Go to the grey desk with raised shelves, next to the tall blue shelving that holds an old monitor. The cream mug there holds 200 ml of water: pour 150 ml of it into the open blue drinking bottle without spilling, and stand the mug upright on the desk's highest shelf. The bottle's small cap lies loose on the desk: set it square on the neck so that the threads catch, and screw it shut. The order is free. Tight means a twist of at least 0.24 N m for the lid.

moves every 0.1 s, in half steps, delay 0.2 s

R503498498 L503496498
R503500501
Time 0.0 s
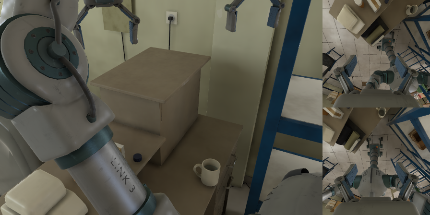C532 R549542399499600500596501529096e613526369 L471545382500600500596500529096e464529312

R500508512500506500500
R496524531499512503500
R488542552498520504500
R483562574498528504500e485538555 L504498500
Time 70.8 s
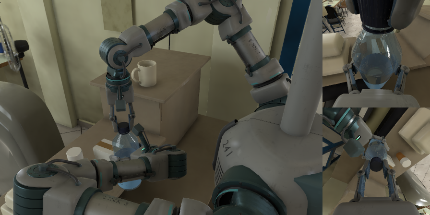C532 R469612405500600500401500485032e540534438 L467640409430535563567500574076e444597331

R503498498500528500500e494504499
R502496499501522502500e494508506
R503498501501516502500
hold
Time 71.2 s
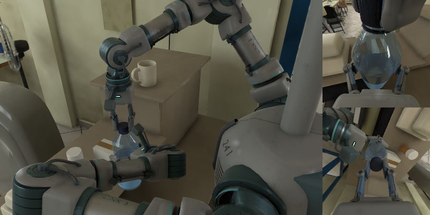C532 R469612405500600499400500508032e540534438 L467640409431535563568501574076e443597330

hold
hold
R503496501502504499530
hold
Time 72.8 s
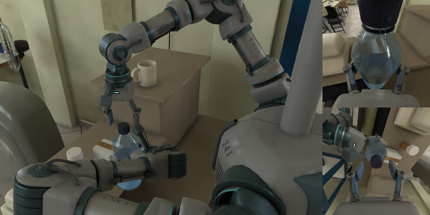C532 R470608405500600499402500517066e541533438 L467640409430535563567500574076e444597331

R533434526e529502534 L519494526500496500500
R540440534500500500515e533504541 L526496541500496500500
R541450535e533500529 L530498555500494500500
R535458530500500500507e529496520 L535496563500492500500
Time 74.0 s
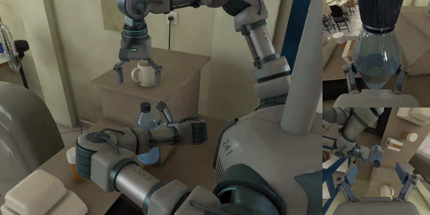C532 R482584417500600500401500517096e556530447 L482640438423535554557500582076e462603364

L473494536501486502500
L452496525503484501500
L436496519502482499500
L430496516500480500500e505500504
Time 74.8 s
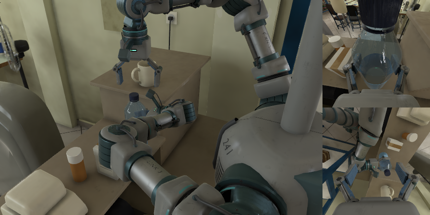C532 R481584416500600500401500517096e556530447 L470639455413535534537501593076e472605373

L427498508
L425498505
L426498502502504499500
L426498502502508499500
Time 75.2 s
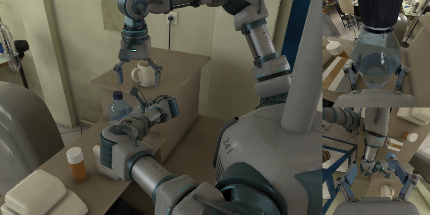C532 R482585416500600500401500517096e556529447 L453640459409534525527501596076e472606373

L432500501500508500500e478498481
L440506498501508502500e483502487
L453512497e489506490
L468516494500504500500
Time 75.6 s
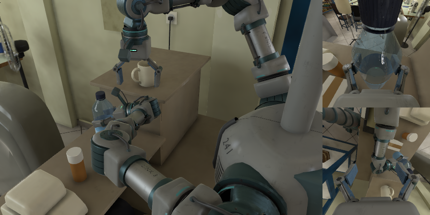C532 R481585416500600500401500517096e556530447 L437641461411535528530500595076e467606369

L481518493
L492518491
L496512490
L498506494
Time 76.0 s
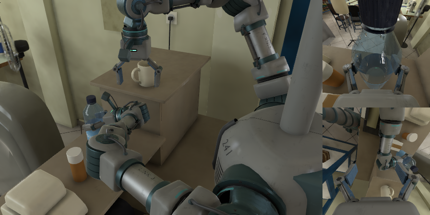C532 R481584416500600500401500517096e556530447 L430645461411534531533500594076e465608366

hold
hold
hold
hold
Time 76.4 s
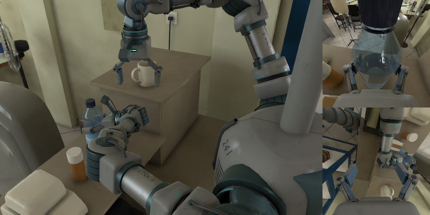C532 R481584416500600500401500517096e556530447 L429648460411535531533500594076e465609366

hold
R501496494 L500496496
R500496493
hold
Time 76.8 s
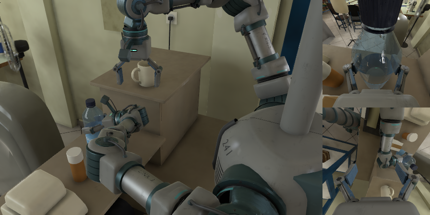C532 R482584416500600500401500517096e556530447 L429648460411535531533500594076e465609366

hold
hold
L502496496
L502502496
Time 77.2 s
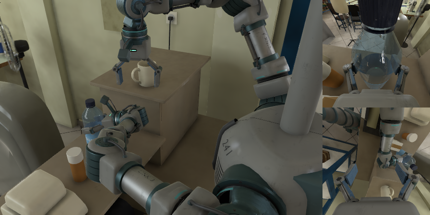C532 R481584416500600500401500517096e556530446 L429648460411534531533500594076e465609366

L502506496
L502506499
L502506499
L502496496
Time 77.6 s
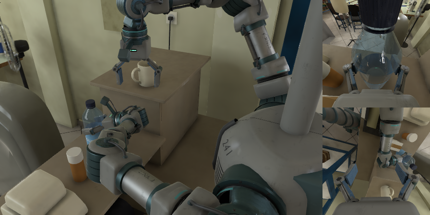C532 R481584416500600500401500517096e556530446 L429649460411534531533500594076e465610366

hold
hold
hold
hold
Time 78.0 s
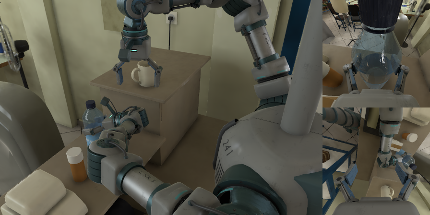C532 R481584416500600500401500517096e556530446 L429649460411534531533500594076e466610366

hold
L502496496500500500520
hold
hold
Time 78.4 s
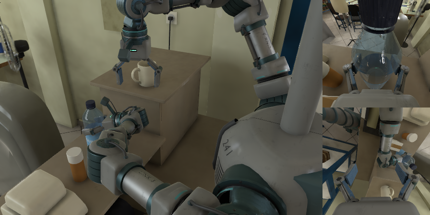C532 R481584416500600500401500517096e556530446 L429649460411534531533500594076e466610366

hold
hold
hold
L507494493
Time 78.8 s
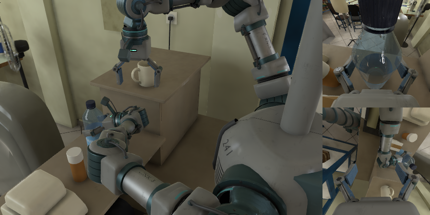C532 R481584416500600500401500517096e556530446 L429649460411535531533500594096e466610366

L515490490
L529484486
L541480483
L553476479
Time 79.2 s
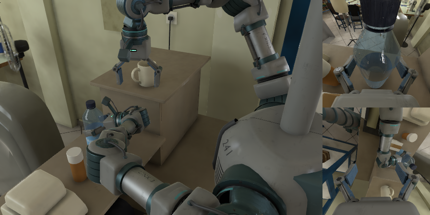C532 R481584416500600500401500517096e556530446 L430649460411535531533500594096e465610366

L561472476e499486503
L565472476e501484502
L565472476e505488508
L557474478e506492506
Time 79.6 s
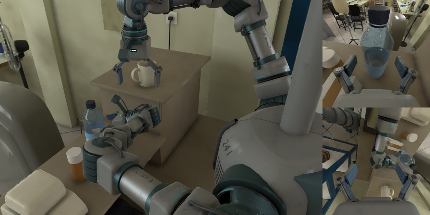C532 R481584416500600500401500517096e556530446 L441644456412535531533500594096e464607365

L549480481e507494507
L534484486e507494507
L522492491e506500506
Re496508500
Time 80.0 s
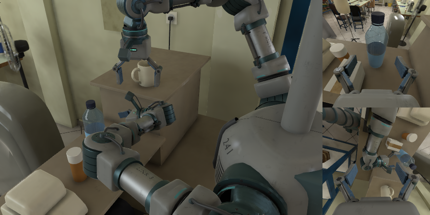C532 R481584416500600500401500517096e556529446 L454640452412535531533500594096e464605365

L504496495
hold
hold
hold
